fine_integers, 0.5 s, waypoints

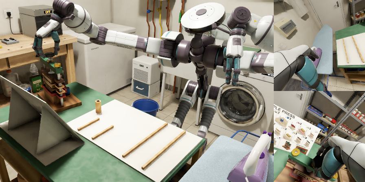R 743 -609 289, -1 1 -100, 92 -38 -1, 46, tips 21 24 153, 34 91 155, 9 90 154. L 513 251 286, 0 0 -100, -94 -34 0, 119, tips 21 14 152, 30 -130 154, 6 -130 154. Camera 1583 394 684, -78 -44 -44, -50 87 3
74346,-60904,28947,-26009,-17431,71,4563,2065,2444,15303,3414,9064,15464,906,9030,15425,51344,25127,28601,25702,-18024,-17,11900,2140,1356,15193,2991,-12963,15359,579,-13014,15447

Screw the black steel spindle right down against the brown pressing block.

74655,-60837,28888,-29265,-11353,7,4885,2058,2332,15308,3418,9287,15470,906,9230,15451,51432,25144,28577,25698,-18024,-13,11900,2140,1352,15194,2991,-12961,15359,579,-13013,15447
